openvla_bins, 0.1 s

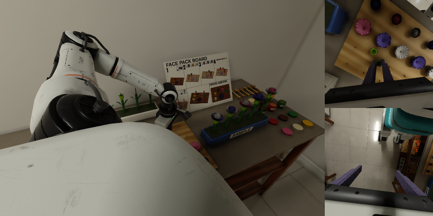R 305 273 29, 0 78 63, -36 -59 72, 128. L 20 148 727, 0 78 62, -47 55 -69, 19. Base. Head 69 39. Camera 603, 0 -78 -63

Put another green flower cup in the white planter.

128 128 128 128 128 128 255 128 122 123 128 128 128 1 128 128 128 128 128
